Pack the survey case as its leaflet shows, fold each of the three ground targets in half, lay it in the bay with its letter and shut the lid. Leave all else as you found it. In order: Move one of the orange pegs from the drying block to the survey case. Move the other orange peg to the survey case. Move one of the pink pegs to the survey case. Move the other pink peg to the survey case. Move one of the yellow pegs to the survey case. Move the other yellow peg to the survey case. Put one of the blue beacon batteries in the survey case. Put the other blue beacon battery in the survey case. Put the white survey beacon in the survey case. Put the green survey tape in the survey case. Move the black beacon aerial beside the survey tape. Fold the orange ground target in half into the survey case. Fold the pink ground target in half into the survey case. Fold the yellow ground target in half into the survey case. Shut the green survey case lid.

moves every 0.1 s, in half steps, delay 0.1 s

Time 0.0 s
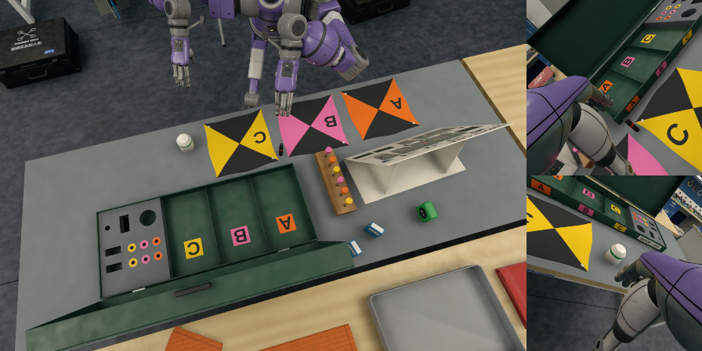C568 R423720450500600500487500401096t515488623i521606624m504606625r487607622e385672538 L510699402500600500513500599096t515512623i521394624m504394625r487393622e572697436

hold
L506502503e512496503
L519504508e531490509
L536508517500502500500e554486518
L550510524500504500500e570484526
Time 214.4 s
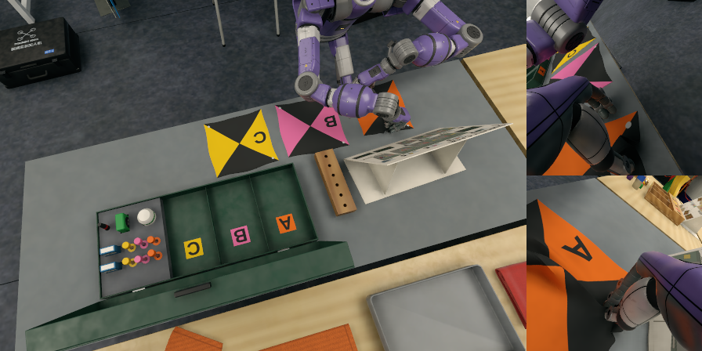C568 R621751405500600500597500526000t515539624i521550626m502547624r487547622e539723432 L598751449498600499597502525070t515495624i521410625m504410625r488410622e692715476

L498494500
L498486500
L504474501t500500501
L512464502500500500500t499505500
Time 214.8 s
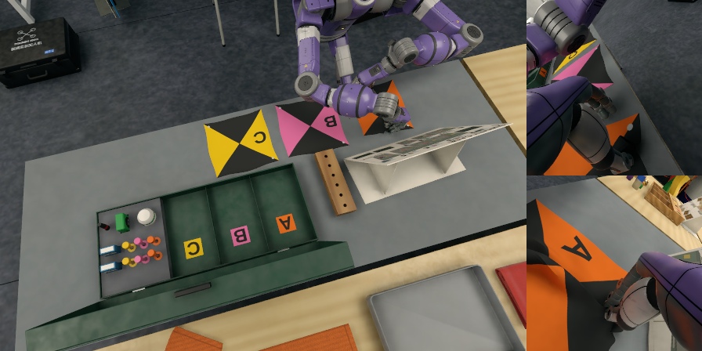C568 R621751405500600500597500526000t515539624i521550626m502547624r487547622e539723432 L598749449497600499597503525064t516489624i521410625m504410625r488410622e692714476

L522464503t499506500
L528472506500500498500
L535488509
L537502509e526492532
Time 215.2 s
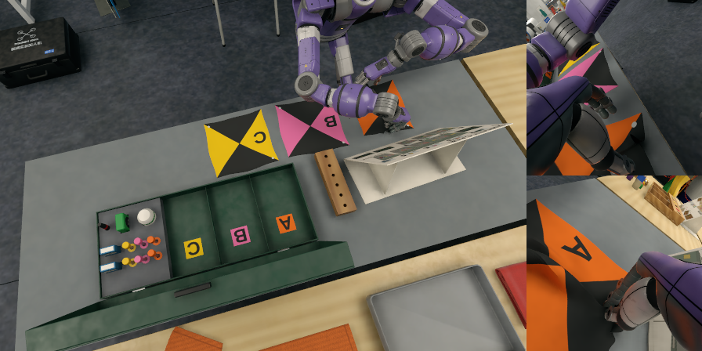C568 R621751405500600500597500526000t515539624i521550626m502547624r487547622e539723432 L604742450498600499597502525070t515495625i521410625m504410625r488410622e696710480

L531508506
L522508505
L512506504
hold
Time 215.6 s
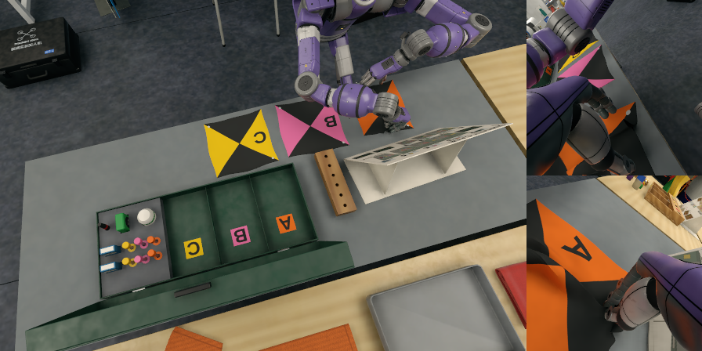C568 R621751405500600500597500526000t515539624i521550626m502547624r487547622e539723432 L609744451498600499597502526070t515496625i521410625m504410625r488410622e700710484

hold
hold
L500504498502500498500
L498510498
L498516500501500496500
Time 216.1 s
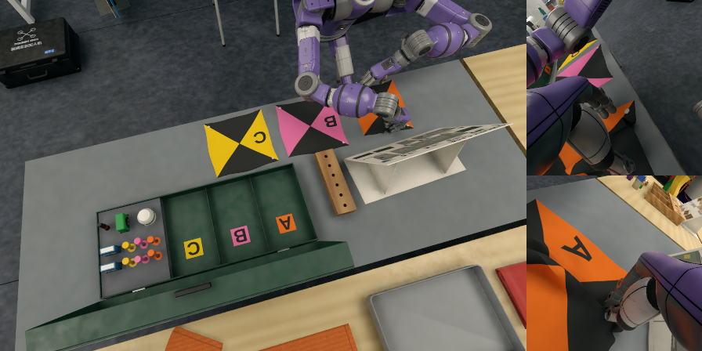C568 R621751405500600500597500526000t515539624i521550626m502547624r487547622e539723432 L609744451499600500597501525070t515496625i521410625m504410625r488410622e700710484

L496520499501500494500
L496522499501500494500
L496522499501500494500
L498518502
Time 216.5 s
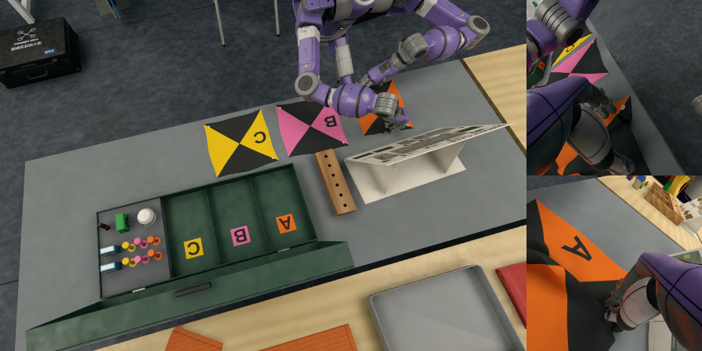C568 R621751405500600500597500526000t515539624i521550626m502547624r487547622e539723432 L608748451502600500597498525070t515496625i521410625m504410625r488410622e699711483

L498512500500500498500
L498506500
hold
hold
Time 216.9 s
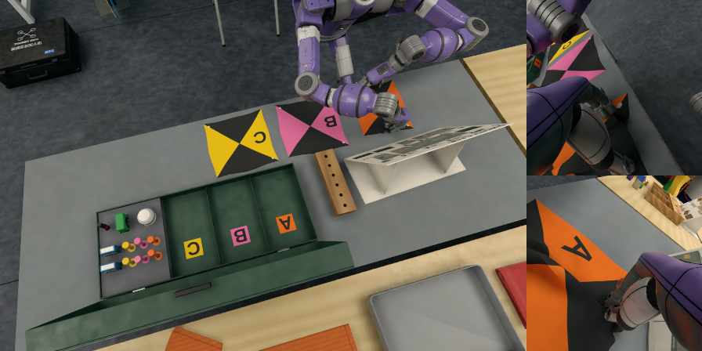C568 R621751405500600500597500526000t515539624i521550626m502547624r487547622e539723432 L608750451504600500597496525070t515496625i521410625m504411625r488410622e698712482

L498502498
L494502497
L488504496
L482504496
L478504495
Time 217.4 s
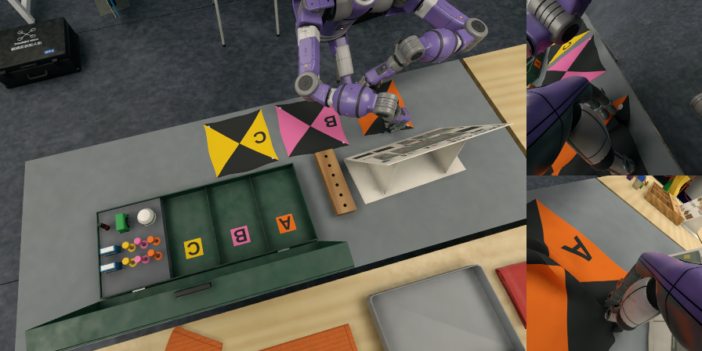C568 R621751405500600500597500526000t515539624i521550625m502547624r487547622e539723432 L606750451504600500597496525067t515496625i521414625m504413625r488410622e696713480

L475504493m499496501
L473502490i501495501
L473502490
L473502492i501495500m500495501
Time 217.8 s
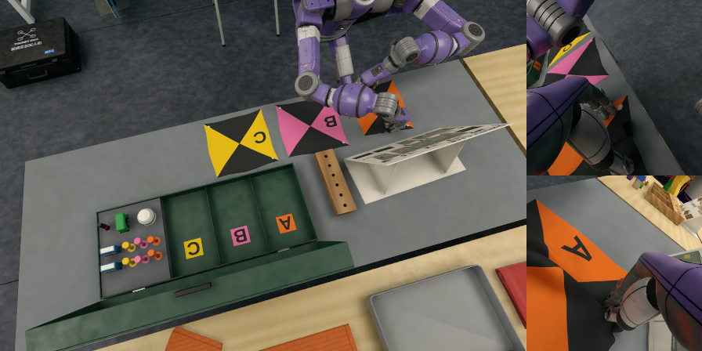C568 R621751405500600500597500526000t515539624i521550626m502547624r487547622e539723432 L601750449504600500597496525068t515496625i521412626m504412625r488410622e693713477

L472502494i500495499m500495500
L472504494i500495499
L473504492
L475502493i500501500e479494479
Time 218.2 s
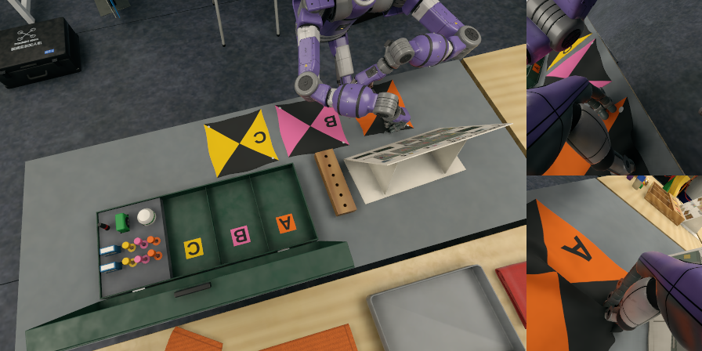C568 R621751405500600500597500526000t515539624i521550626m502547624r487547622e539723432 L595750448504600500597496526071t515496625i521408625m504412625r488410622e688714471

L478502495i500502500m500494500
L484502498
L488502498i500502500
Lm501495501
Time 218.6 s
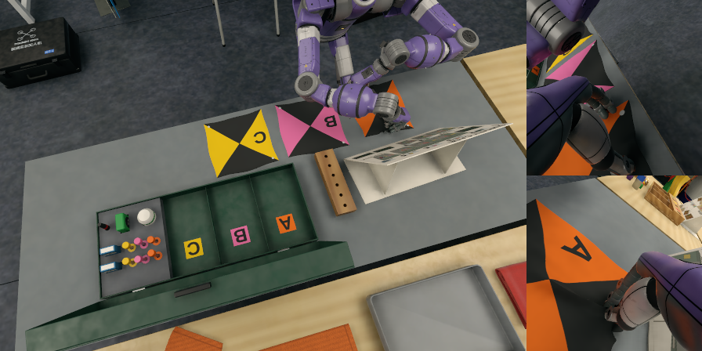C568 R621751405500600500597500526000t515539624i521550626m502547624r487547622e539723432 L592750447504600500597496526070t515496625i521410625m504411625r488410622e685713469

hold
hold
L500494500t500498500i500503500m500500501r500502500
L500486500t500494500i500504500m500501500r500506500
L508476501t501480499i500511500m500507499
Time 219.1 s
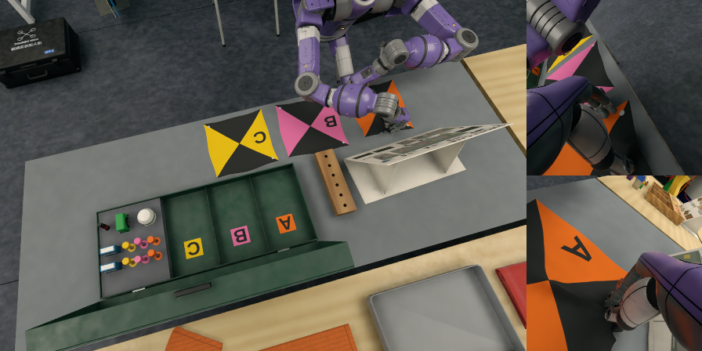C568 R621751405500600500597500526000t515539624i521550626m502547624r487547622e539723432 L592750447504600500597496526070t515495625i521412625m504409626r488410622e685713469

L516470504500500502500t500499500i499500500m500504500r500501500
L528472506499500504500i500497500m500502500
L533478508499500506500
L537484509499500506500
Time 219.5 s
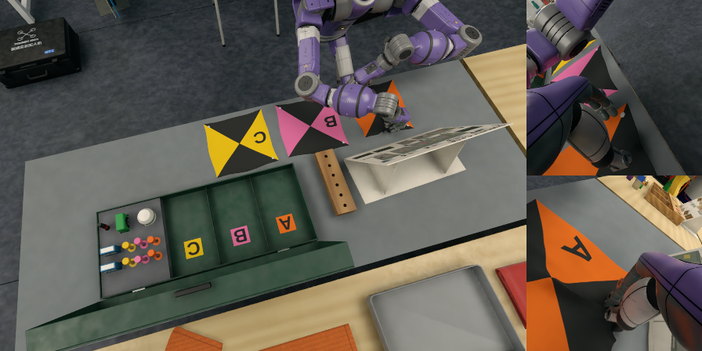C568 R621751405500600500597500526000t515539624i521550626m502547624r487547622e539723432 L596744448502600500597498526061t515490625i521415625m504414625r488414622e690710472

L539488509499500506500
L539498509
L537508509
L529510508
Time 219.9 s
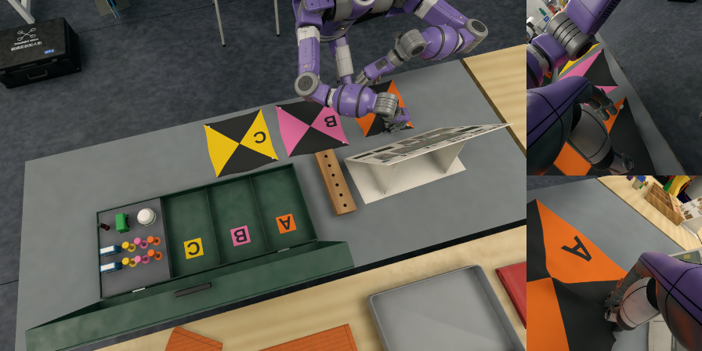C568 R621751405500600500597500526000t515539624i521550626m502547624r487547622e539723432 L603742450498600499597502526064t515492625i521414625m504414625r488413622e695710478

L522508505
L512504502
L504502501
hold
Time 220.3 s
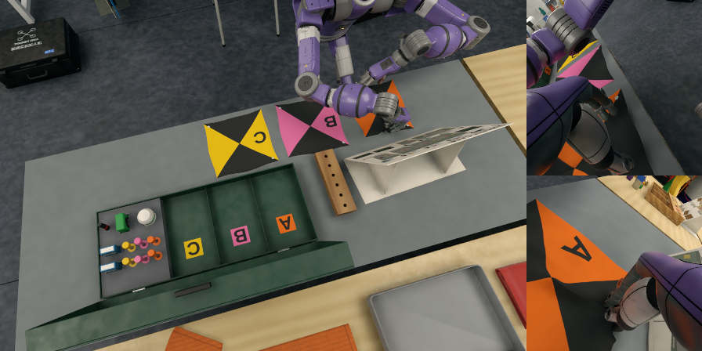C568 R621751405500600500597500526000t515539624i521550626m502547624r487547622e539723432 L607744451499600499597502526064t515492625i521414625m504414625r488413622e699711483

hold
L502510498
L506520499
L508524497e507504511
L508522497
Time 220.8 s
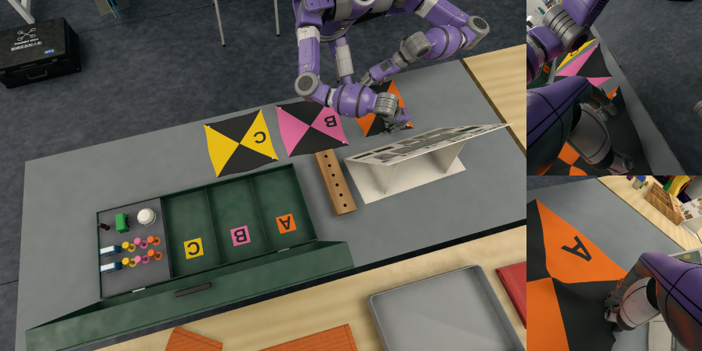C568 R621751405500600500597500526000t515539624i521550626m502547624r487547622e539723432 L608746451499600500597501526064t515492625i521414625m504414625r488413622e699712484

L504514497
hold
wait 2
L500502500
L500504500
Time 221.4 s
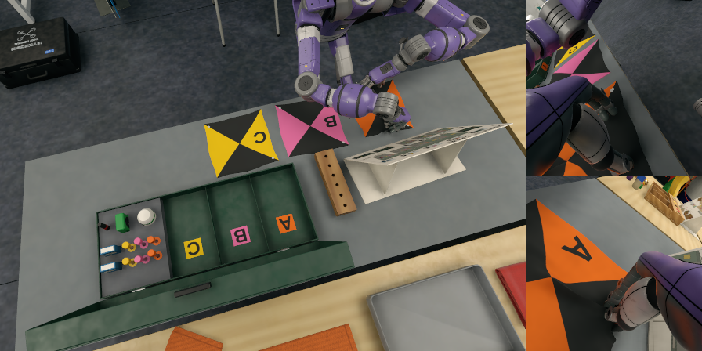C568 R621751405500600500597500526000t515539624i521550626m502547624r487547622e539723432 L609749450499600499597501526064t515492625i521414625m504414625r488413622e700713485

L500508500
L500508500
L500510500
L500510500
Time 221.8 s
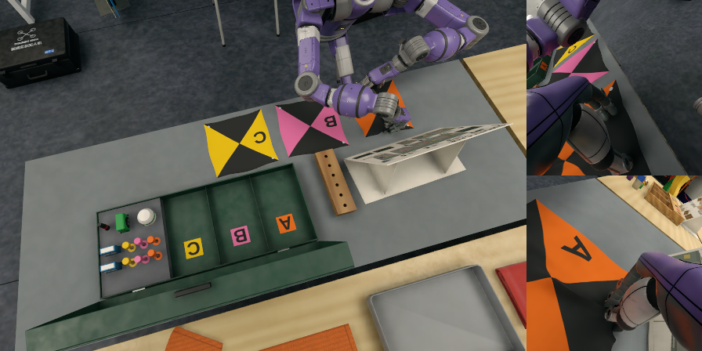C568 R621751405500600500597500526000t515539624i521550626m502547624r487547622e539723432 L609750451499600499597501526064t515492625i521414625m504414625r488413622e700714485

L500508500
hold
hold
Lr500504500
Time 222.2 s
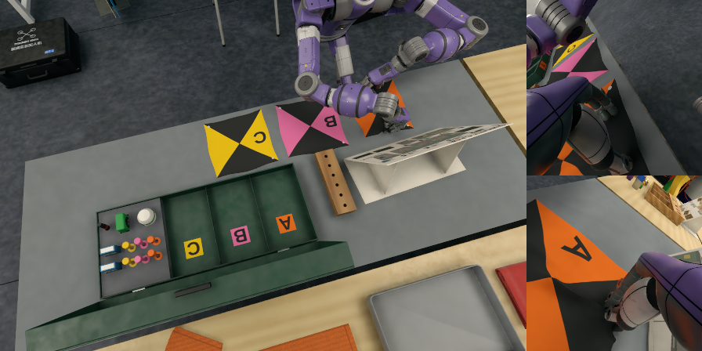C568 R621751405500600500597500526000t515539624i521550626m502547624r487547622e539723432 L609751451499600499597501526064t515493625i521414625m504414625r488413622e700714485

Lt501487500i500508500m500504500r500506500
Lt502473496i499515499m500508499
L500506498t503462492i499521497m500511498
Lt503466492i500518497m500512498r500505500
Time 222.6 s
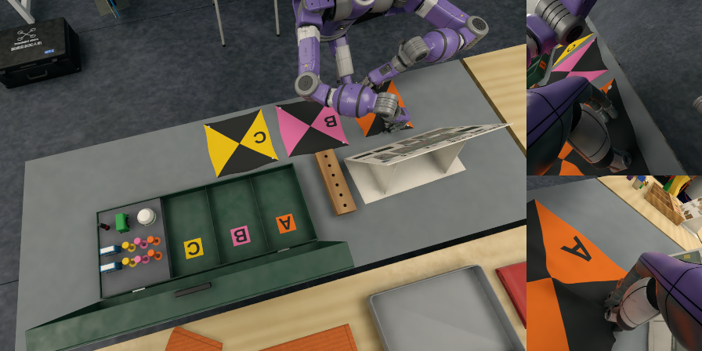C568 R621751405500600500597500526000t515539624i521550626m502547624r487547622e539723432 L609751450499600499597501526033t516471622i520426625m504421624r488419622e700714485

L500506500t501485496m500510499r500510500
Lt499503502i500505500m500508500r500513500
Lt498509505i500502501m500505501r500511500
Lt499510504i500501501r500507500
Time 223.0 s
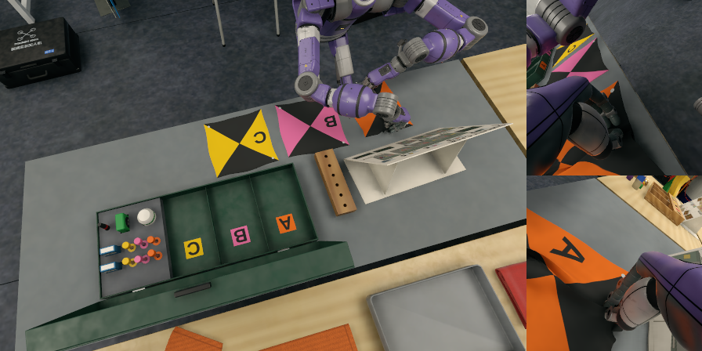C568 R621751405500600500597500526000t515539624i521550626m502547624r487547622e539723432 L609751450498600499597502526013t516461620i521435624m504432624r488432622e700714485

Lt499508503i500499501m500501501r500503500
Lt499512502i500494501m500496501r500496500
Lt499518503i500489501m500491501r500490500
Lt499520503i501487501m500490501r500487499
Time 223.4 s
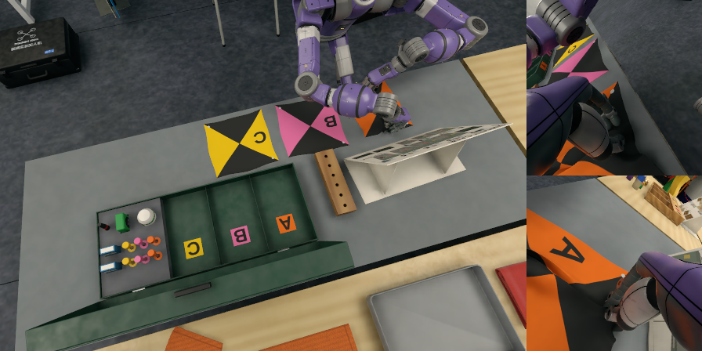C568 R621751405500600500597500526000t515539624i521550626m502547624r487547622e539723432 L609751450498600499597502526022t515467622i520432624m504429625r488430622e700714485

Lt500521502i501487501m500491500
Lt500521502i501491501m500494500
Lt500522501i500494500m500498500r500499500
Lt500522501m500501500
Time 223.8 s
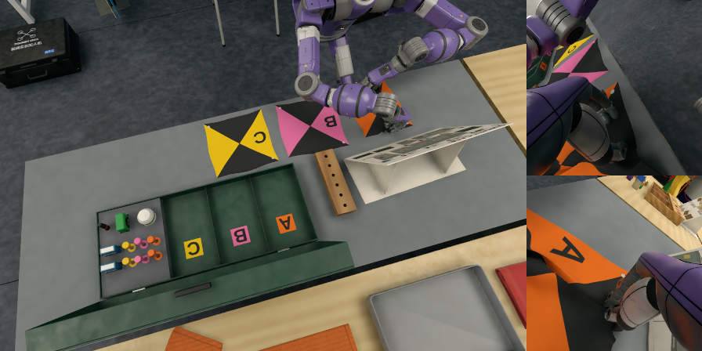C568 R621751405500600500597500526000t515539624i521550626m502547624r487547622e539723432 L608751450498600499597502525042t515477623i521420626m504420625r487421621e700714485

Lt500521501
Lt500517501i500499500
Lt500502501i500502500r500504500
Lt500490500i500506500m500502500
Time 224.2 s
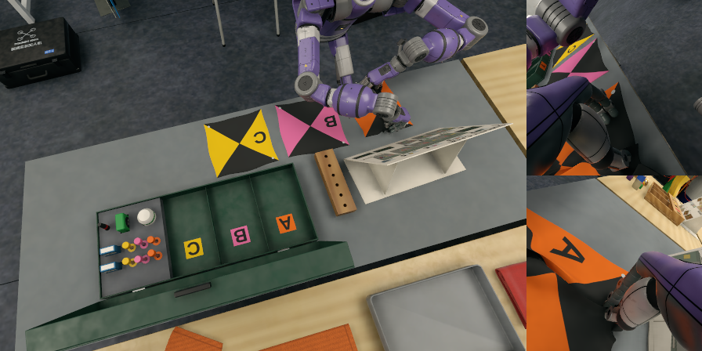C568 R621751405500600500597500526000t515539624i521550626m502547624r487547622e539723432 L608751450499600499597501525051t515485624i521418625m504421625r488422621e700714485

Lt501481497i500511499m500505499
Lt501478496i499511499m500506499
Lt501484497i500506499r500503500
Lt501487498i500505500m500504500r500505500
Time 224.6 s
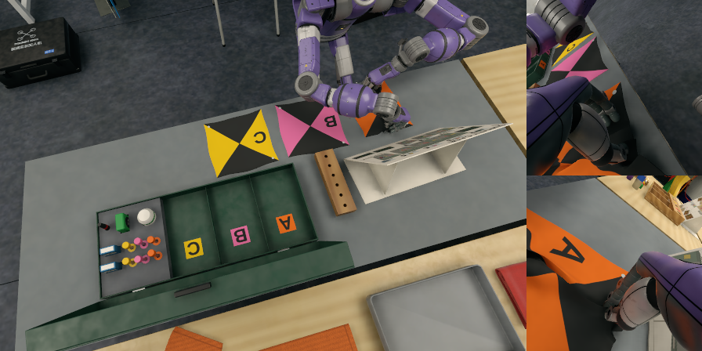C568 R621751405500600500597500526000t515539624i521550626m502547624r487547622e539723432 L609751451499600499597501526026t516469622i521429624m504427624r488426621e700714485

Lt500497500i500503500m500504500r500506500
Lt499502501i500501500m500502500r500505500
Lt499504501i500501500m500502500r500504500
Lt499505502i500500501m500501501r500503500
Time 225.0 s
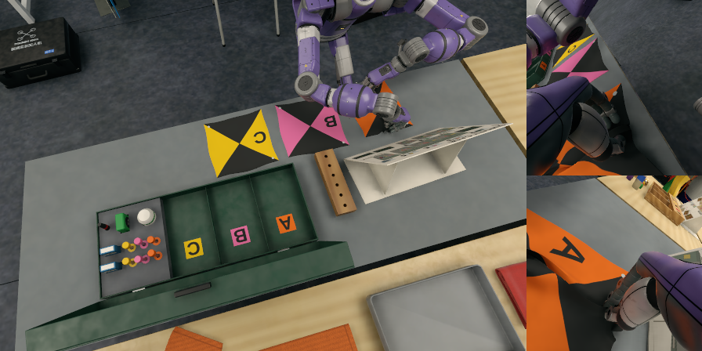C568 R621751405500600500597500526000t515539624i521550626m502547624r487547622e539723432 L609751450498600499597502526021t516466622i521430624m504430624r488432621e700714485

Lt499506502i500499501
hold
Lt500503501i500500501m500501500r500502500
Lt500501500i500501500m500502500
L500502500t501490498i500507499m500505499
L498500500t502478492i500514496m500508497r500501500
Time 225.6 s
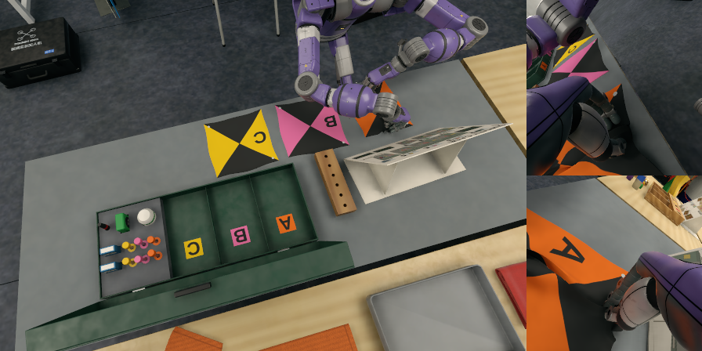C568 R621751405500600500597500526000t515539624i521550626m502547624r487547622e539723432 L609751450498600499597502526020t516468623i521431625m504433625r488436621e700714485

Lt503471487i500519494m500510496r500501500
Lt503478489i500514495m500508497r500503500
Lt502484492m500506499
Lt502483492i499512496r500503500
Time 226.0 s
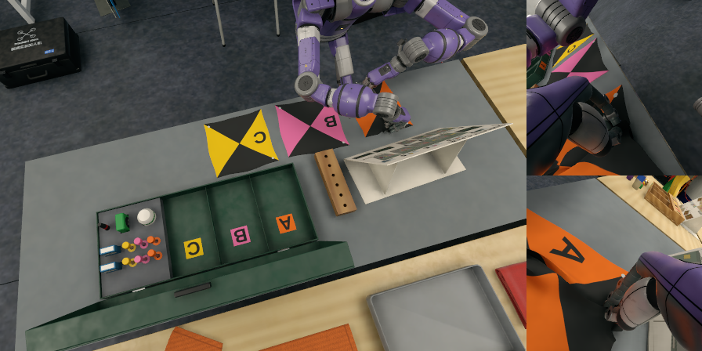C568 R621751405500600500597500526000t515539624i521550626m502547624r487547622e539723432 L608751451499600499597501526000t517454619i521440623m504440623r488438621e700714485

Li499513496m500506499r500503500
Lt502482491i499514495m500507498
Lt502481491i499515495m500508498r500503500
Lt502480490i499516494
Lm501508497r500502500
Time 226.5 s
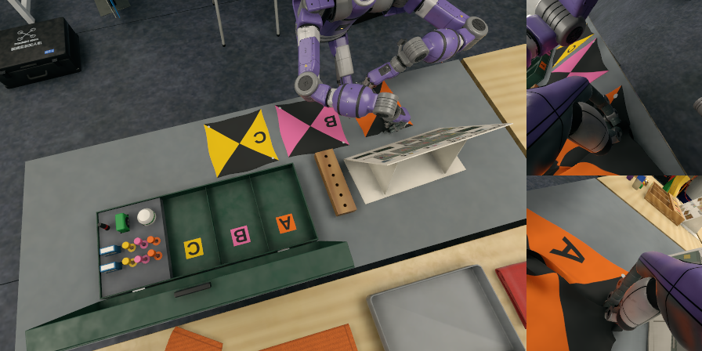C568 R621751405500600500597500526000t515539624i521550626m502547624r487547622e539723432 L608751451499600499597501526000t517454620i521440624m504441624r488442621e700714485

L500500498t503479489i500517494m501509497r500502500
hold
Li499518493m500509496
Lt502477488m500509496r500501500
Li499518493r500501500
L500500500r500501500
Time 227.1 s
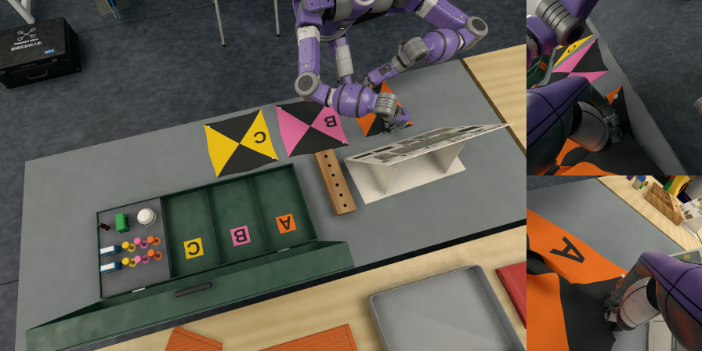C568 R621751405500600500597500526000t515539624i521550626m502547624r487547622e539723432 L608751450499600499597501526000t517454621i521440625m504442625r488445621e699714485

R500498500 L500496500i499519493m501510496r500501500
R500494500 L500492500i498519492r500501500
R498486500 L500484500t502477487r500501500
R498478500 L500478500i499520492
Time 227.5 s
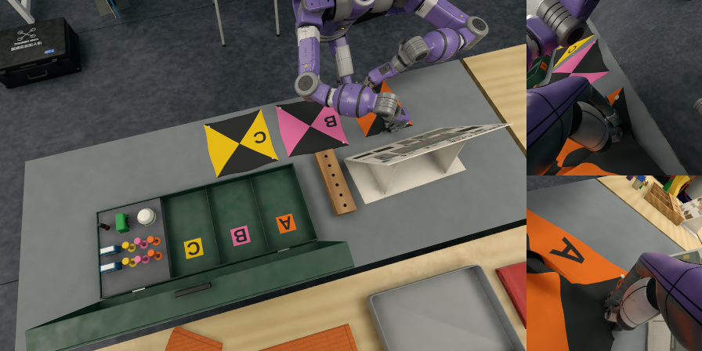C568 R621750405500600500597500526000t515539624i521550626m502547624r487547622e539723432 L608749450499600499597501526000t517454621i522440625m505442625r488446622e700713484

R500474500 L500476500500500498500t502476487r500501500
R500476500 L502478500m500510495
R500476498 L502478500
R500478500 L500478502t502476487
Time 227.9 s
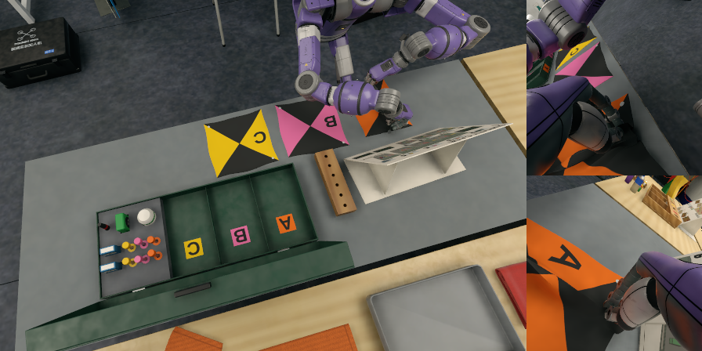C568 R621744404500600500597500526000t515539624i521550626m502547624r487547622e539720431 L609744450500600499597501526000t517454621i523440625m505442625r488446622e699711483

R500476500 L500478502
R500476500 L500478500
R500480500 L500482500
R500486500 L500486500
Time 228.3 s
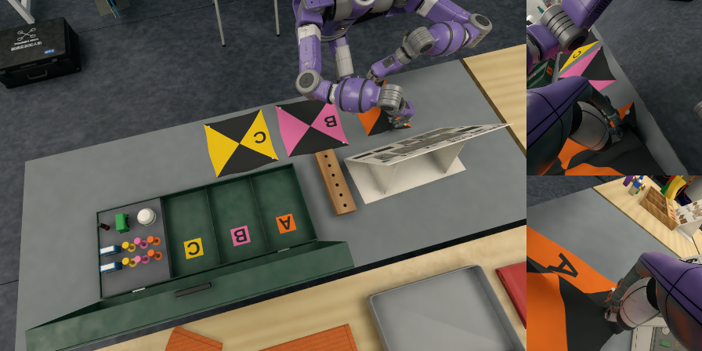C568 R621740404500600500597500526000t515539624i521550626m502547624r487547622e540718430 L609740451500600500597501526000t517454621i523440625m505442625r488446622e699709483

hold
hold
hold
R502494498 L500494500
R502486498 L500486500
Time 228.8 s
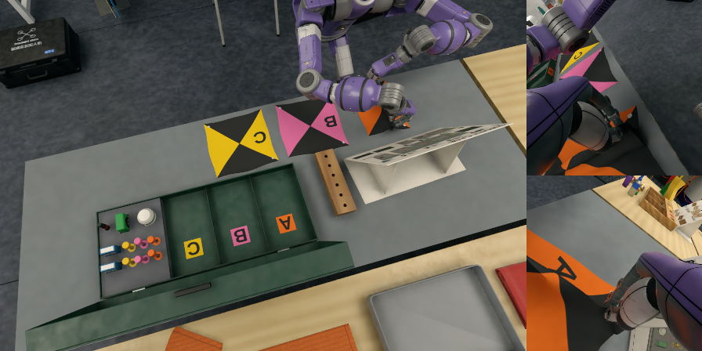C568 R621739404500600500597500526000t515539624i521550626m502547624r487547622e540717430 L609739451500600500597501526000t517454621i523440625m505442625r488446622e699708482

R500476498e501480496 L500476500
R498468500 L500468502
R498460500 L498458500
R500456502 L498456500
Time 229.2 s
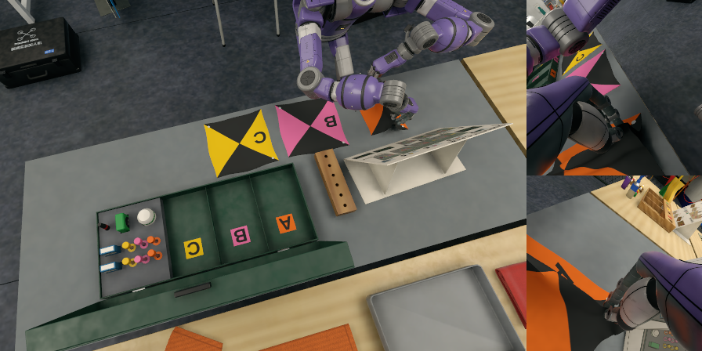C568 R621733404500600500597500526000t515539624i521550626m502547624r487547622e541713429 L609733451500600500597501526000t517454621i523440625m505442625r488446622e699705481

R500452500 L500452500e495468491
R500450500 L502450500e497466494
R500448500 L500448500
R500450502 L500450500
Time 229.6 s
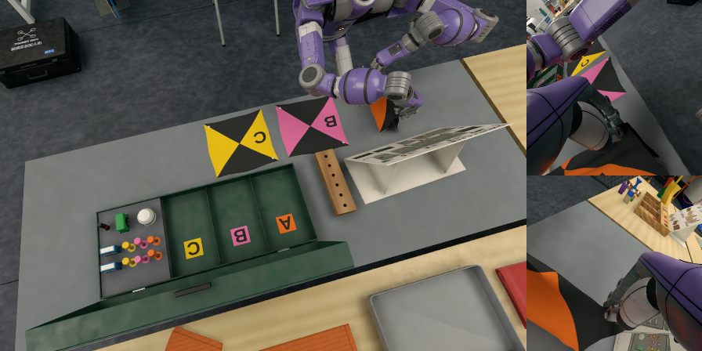C568 R621723404500600500597500526000t515539624i521550626m502547624r487547622e543707428 L609723451500600500597501526000t517454621i523440625m505442625r488446622e698698480

R500450500 L500452500
R500452500 L500454500
R500454500 L500456500
R500462500 L500462498
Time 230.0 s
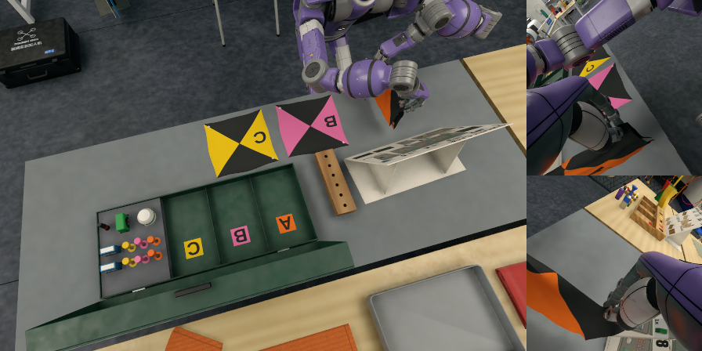C568 R621713404500600500597500526000t515539624i521550626m502547624r487547622e545701428 L609713451500600499597501526000t517454621i523440625m505442625r488446622e696693478

R502474498 L500474498
R502482498 L500482500
hold
R500496500 L500496500
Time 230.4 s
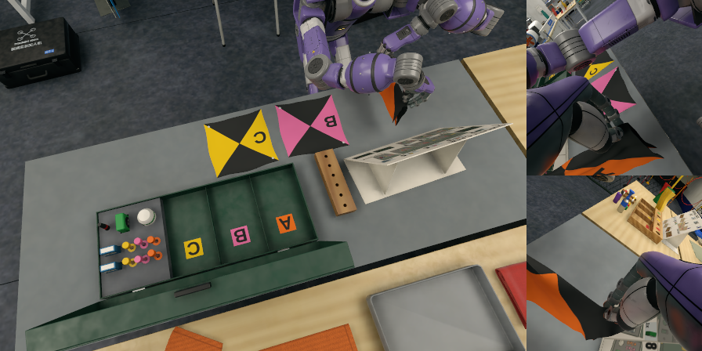C568 R621708404500600500597500526000t515539624i521550626m502547624r487547622e547698428 L609708451500600500597501525000t517454621i523440625m505442625r488446622e695691477

hold
R500500500
hold
hold
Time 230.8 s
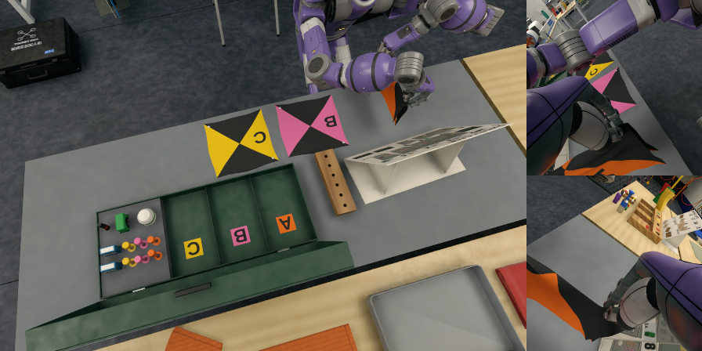C568 R621707404500600500597500526000t515539624i521550626m502546624r487547622e547698428 L609707451500600500597501526000t517454621i523440625m505442625r488446622e695691477

hold
hold
hold
hold
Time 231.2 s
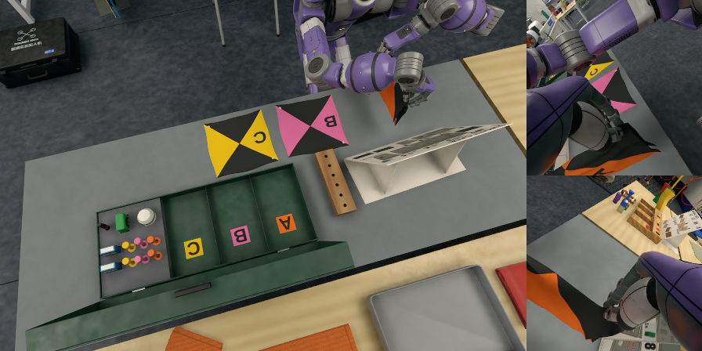C568 R621707404500600500597500526000t515539624i521550626m502547624r487547622e547698428 L609707451500600500597501526000t517454621i523440625m505442625r488446622e695691477

R500486500 L500486500
R500474500e502476502 L500474500
R500476500 L500478500
hold
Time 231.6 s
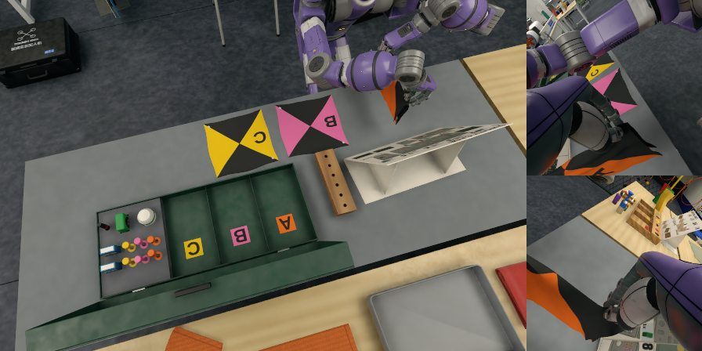C568 R621705404500600500597500526000t515539624i521550626m502547624r487547622e547696428 L609705451499600500597501526000t517454621i523440625m505442625r488447622e695690477

hold
L500500500
hold
B500498500
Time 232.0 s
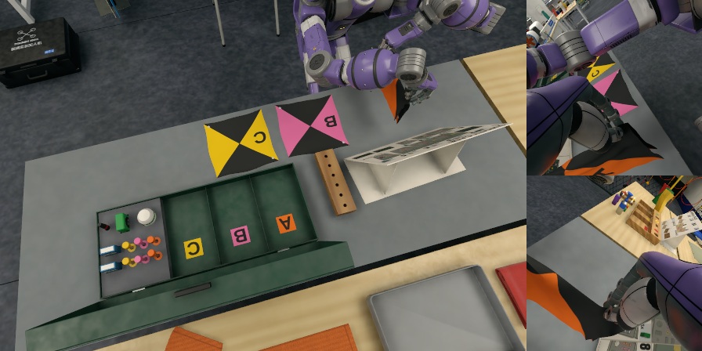C568 R621704404500600500597500526000t515539624i521550626m502547624r487547622e547695428 L609704451500600500597501526000t517454621i523440625m505442625r488446622e695689477

B501495500
B501491500
B502486500
B502482500
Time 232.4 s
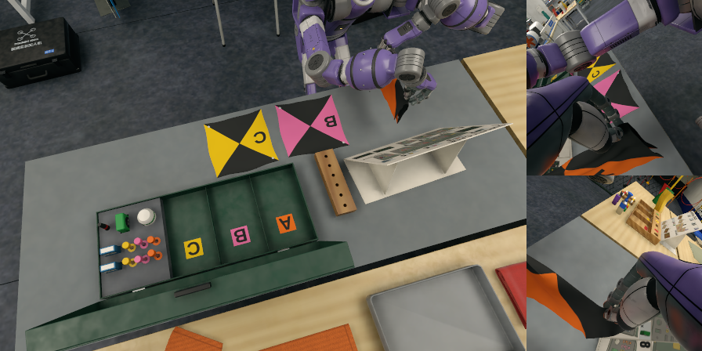C568 R620704403500600500597500526000t515539624i521550626m502547624r487547622e545695427 L607704450499600500597501526000t517454621i523440625m505442625r488447622e693689476

B503479500
B503475500
B504471500
L498500500500500498500 B504469500
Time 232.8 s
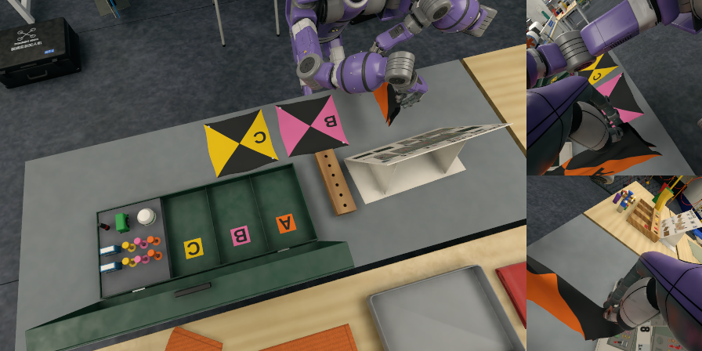C568 R610704400500600500597500526000t515539624i521550626m502547624r487547622e534695423 L598704446499600500597501526000t517454621i523440625m505442625r488447622e682689472

B505466500
B505465501
B505462501
B505461500
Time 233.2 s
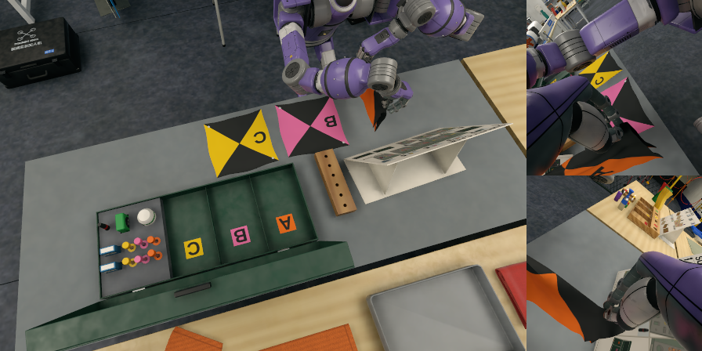C568 R599704395500600500597500526000t515539624i521550626m502547624r487547622e524695419 L586704442500600500597500526000t517454621i523440625m505442625r488446622e672689468

B505460500
B505461500
B506461500
B506461500
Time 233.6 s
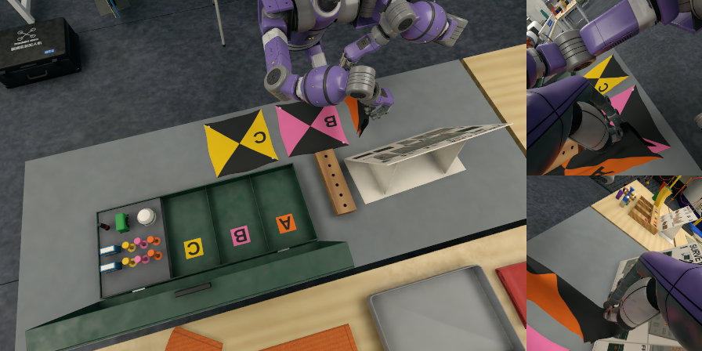C568 R581704388500600500597500526000t515539624i521550626m502547624r487547622e505695411 L569704435500600500597500526000t517454621i523440625m505442625r488446622e652689461

B505463500
B504465500
B504466500
B504468501
